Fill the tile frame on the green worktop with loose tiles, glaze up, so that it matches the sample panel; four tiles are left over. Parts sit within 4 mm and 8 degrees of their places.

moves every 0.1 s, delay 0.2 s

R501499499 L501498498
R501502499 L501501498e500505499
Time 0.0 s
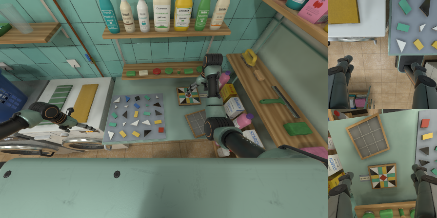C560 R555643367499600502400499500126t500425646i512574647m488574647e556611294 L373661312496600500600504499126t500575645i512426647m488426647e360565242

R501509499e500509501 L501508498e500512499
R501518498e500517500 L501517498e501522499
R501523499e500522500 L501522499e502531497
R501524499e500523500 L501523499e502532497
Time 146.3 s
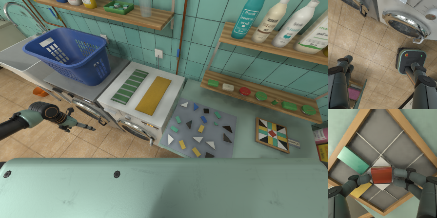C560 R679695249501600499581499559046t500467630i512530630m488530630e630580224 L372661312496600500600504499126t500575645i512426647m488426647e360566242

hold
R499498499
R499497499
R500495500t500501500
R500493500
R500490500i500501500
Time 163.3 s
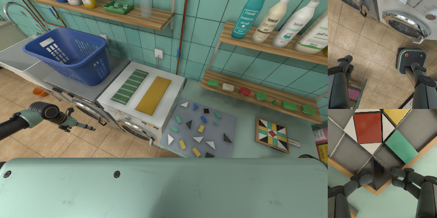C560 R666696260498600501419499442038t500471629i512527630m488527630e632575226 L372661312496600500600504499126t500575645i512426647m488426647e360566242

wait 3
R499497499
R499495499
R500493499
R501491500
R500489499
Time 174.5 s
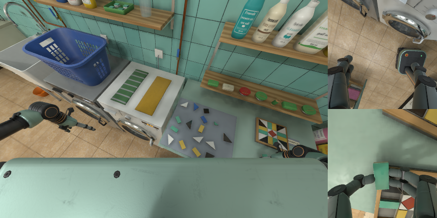C560 R662692273501600498600499500025t500477629i512519631m488519631e633573229 L372661312496600500600504499126t500575645i512426647m488426647e360566242

R519500461500504500500
R518499462500504500500
R518500463500505500500
R517500464500505500500
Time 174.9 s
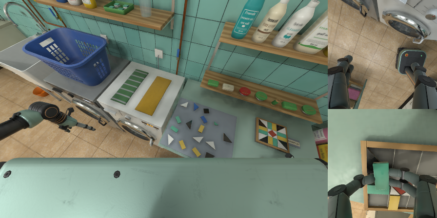C560 R670692258501600498600499494025t500477629i512519631m488519631e634568228 L372661312496600500600504499126t500575645i512426647m488426647e360566242

R517499463499504500500
R517499463499504500500
R515500465500504500500
R512501471500503500500
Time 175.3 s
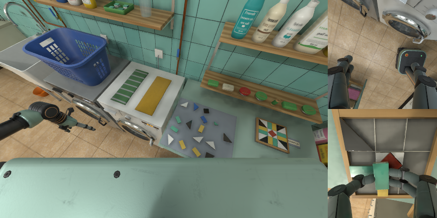C560 R677692243501600498599499488025t500477629i512519631m488519631e633570224 L372661312496600500600504499126t500575645i512426647m488426647e360566242

R509501480500502500500
R505501489
hold
hold
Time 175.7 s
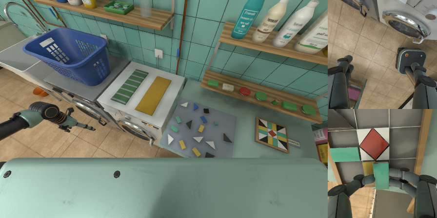C560 R682693233500600498599500484025t500477629i512519631m488519631e630575220 L372661312496600500600504499126t500575645i512426647m488426647e360566242

hold
R500499499
hold
R500500500
R500502501
R500503501
R500503501
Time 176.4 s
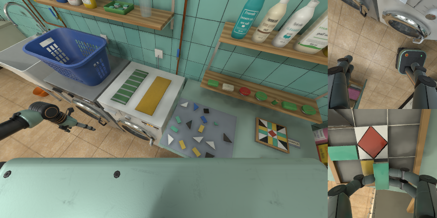C560 R682693233500600498599499484025t500477629i512519631m488519631e630576219 L372661312496600500600504499126t500575645i512426647m488426647e360566242

R500502500
R500502500
hold
hold
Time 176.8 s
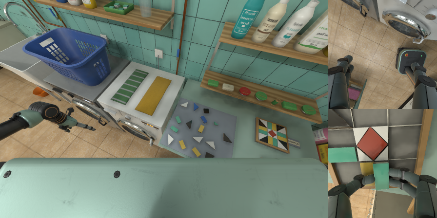C560 R682694233500600498599500484025t500477629i512519631m488519631e629578220 L372661312496600500600504499126t500575645i512426647m488426647e360566242

hold
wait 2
R499498500
hold
hold
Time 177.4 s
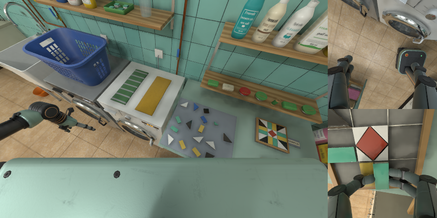C560 R682695233500600498599499484025t500477629i512519631m488519631e629579220 L372661312496600500600504499126t500575645i512426647m488426647e360566242

hold
R500500500
hold
R500501500
Rt500502500i500496498m500497498
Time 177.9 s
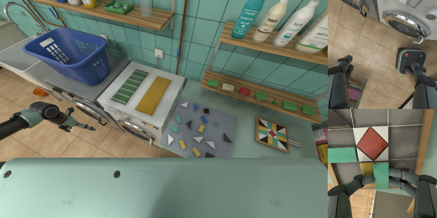C560 R682695233500600498599499484025t500477629i512519631m488519631e629578220 L372661312496600500600504499126t500575645i512426647m488426647e360566242

hold
hold
R500499499
hold
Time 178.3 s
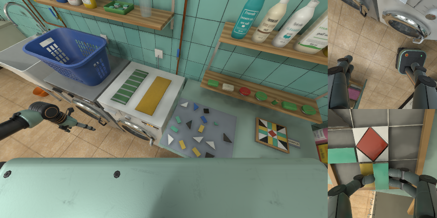C560 R682695233500600498599499484025t500477630i512519630m488519630e629579220 L372661312496600500600504499126t500575645i512426647m488426647e360566242

R500499499
R499499499
R499499499
hold
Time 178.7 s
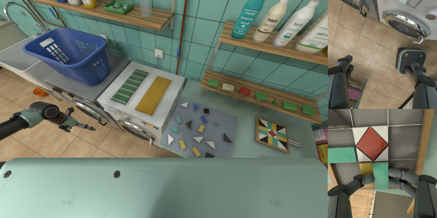C560 R682695233500600498599499484025t500477630i512518630m488519630e629579220 L372661312496600500600504499126t500575645i512426647m488426647e360566242

hold
hold
R500499500
R501499500
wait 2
Rt500504498i500498499m500498500
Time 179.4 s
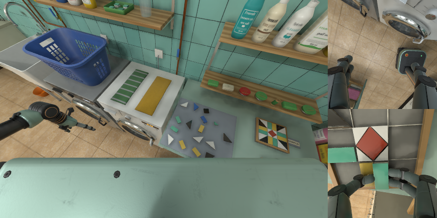C560 R682695233500600498599499484025t500477630i512518630m488519630e629579220 L372661312496600500600504499126t500575645i512426647m488426647e360566242

hold
hold
hold
hold
hold
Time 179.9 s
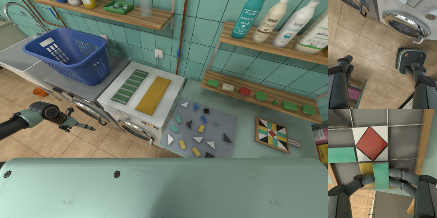C560 R682695233500600498599499484025t500477630i512519630m488519630e629579220 L372661312496600500600504499126t500575645i512426647m488426647e360566242

R499499499500499500500
R499499499500498500500
R500499500500499500500
R500500500500501500500
hold
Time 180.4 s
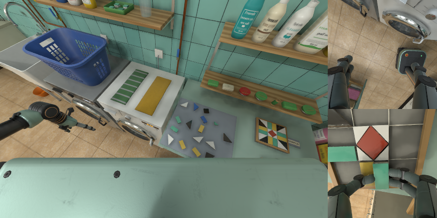C560 R682695233500600498599499485025t500477630i512519630m488519630e629578219 L372661312496600500600504499126t500575645i512426647m488426647e360566242

R499499499500501500500
hold
hold
R500499500501499500500
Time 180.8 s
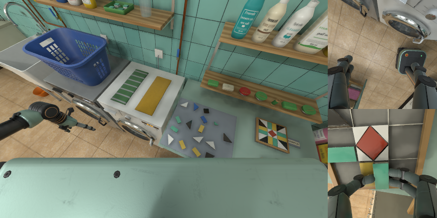C560 R682695233500600498599500484025t500477630i512519630m488519630e629579220 L372661312496600500600504499126t500575645i512426647m488426647e360566242

hold
hold
R500499499500501500500
hold
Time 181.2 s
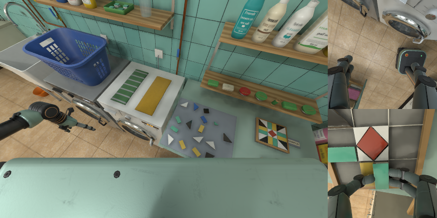C560 R682695233500600499599500485025t500477630i512519630m488519630e629578219 L372661312496600500600504499126t500575645i512426647m488426647e360566242

hold
R500500500t500502499i500498500
Rt500501500i500499500m500499500
Rt500499500i500501500m500501500
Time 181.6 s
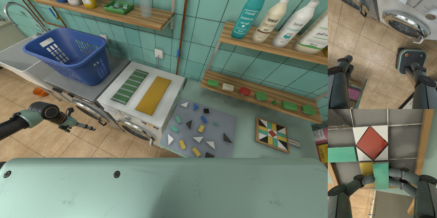C560 R682694233500600498599500484025t500477630i512519630m488519630e629578219 L372661312496600500600504499126t500575645i512426647m488426647e360566242

Rt500498500i500502500m500502500
Rt500496500i500504500m500504500
Rt500495500i500505500m500505500
Rt500497500i500505500m500505500
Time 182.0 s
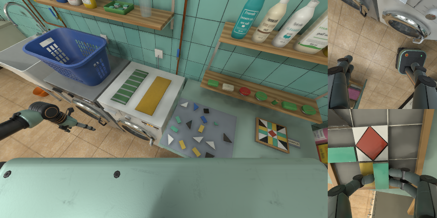C560 R682695233500600498599500484028t500475630i512520631m488520631e629579219 L372661312496600500600504499126t500575645i512426647m488426647e360566242

hold
Rt500501500
hold
hold
hold
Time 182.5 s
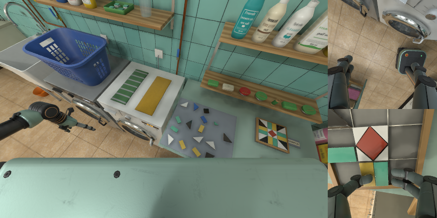C560 R682695233500600498599500484036t500473630i512526631m488526631e629579220 L372661312496600500600504499126t500575645i512426647m488426647e360566242

hold
R500497499
R500496499
R499493500
R499492500
R500490500
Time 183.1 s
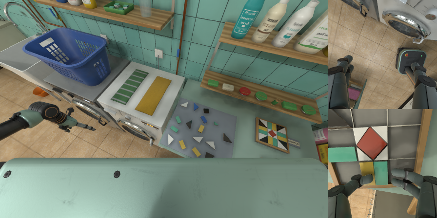C560 R682694233500600498599500484036t500473630i512526631m488526631e629578219 L372661312496600500600504499126t500575645i512426647m488426647e360566242

R500490500
R500492500
R499494499
hold
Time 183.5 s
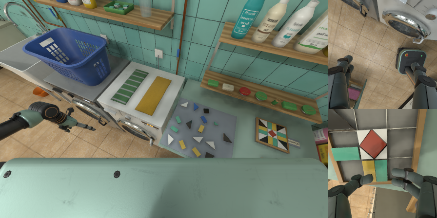C560 R682690233500600498599500484036t500473630i512526631m488526631e631572220 L372661312496600500600504499126t500575645i512426647m488426647e360566242

hold
hold
B501504503
B504516510
B508533518
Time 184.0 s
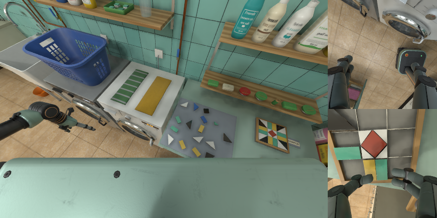C560 R682689233500600498599500484036t500473630i512526631m488526631e632570221 L372661312496600500600504499126t500575645i512426647m488426647e360566242

B510545525
B511550528
R493493501499500499500 B509543525
B507530517
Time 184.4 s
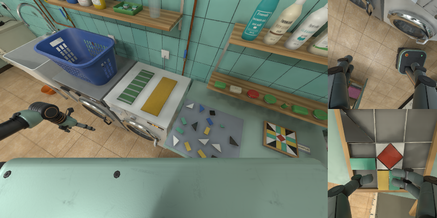C559 R680691234499600499599501484036t500473630i512526631m488526631e629569222 L370660312495600500600505499126t500575645i512426647m488426647e356566243

hold
R509507496
hold
hold
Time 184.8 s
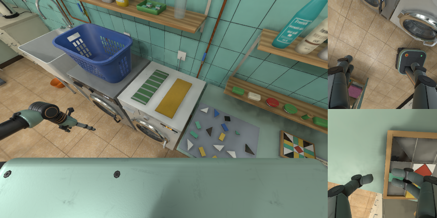C560 R684687232501600498599498484036t500473630i512526631m488526631e637570220 L374662312497600500600503499126t500575645i512426647m488426647e364566241

hold
hold
hold
hold
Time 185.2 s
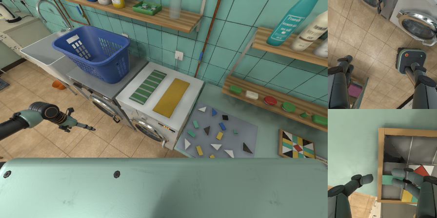C560 R681690233500600498599500484036t500473630i512526631m488526631e630570221 L371660312496600500600504499126t500575645i512426647m488426647e358566243

hold
hold
R499500506500501500500t500499500i500501500m500501500
R495499515500502500500
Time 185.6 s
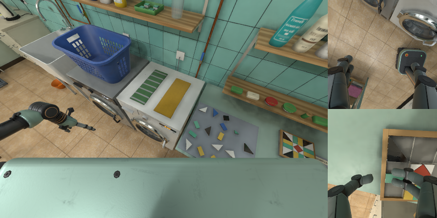C560 R682689233500600498599500484036t500473630i512526631m488526631e632570221 L372661312496600500600504499126t500575645i512426647m488426647e360566242

R492498528500504500500
R489498538500507500500
R487498547500508500500
R485498549500509500500
